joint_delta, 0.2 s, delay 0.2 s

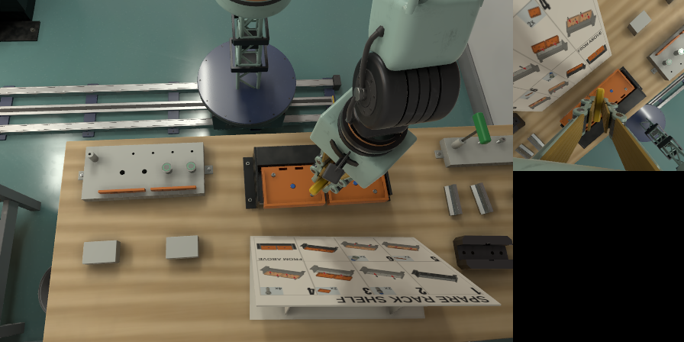R joints -7 42 106 0 31 -123, 777 88 209, 0 0 -100, -77 -64 0, 17. Torso joints 310. Base. Camera 977 -108 871, -32 8 -94, 7 100 6

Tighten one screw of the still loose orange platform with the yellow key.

R499501500497498149483 B500500500
